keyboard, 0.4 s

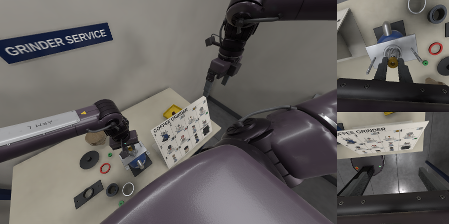R 192 288 365, 0 100 0, 79 0 62, 110. L -193 555 219, 0 100 0, -95 0 -32, 21. Base. Camera 752, 0 77 64, 100 0 0

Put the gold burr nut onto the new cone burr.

L> f13 x21
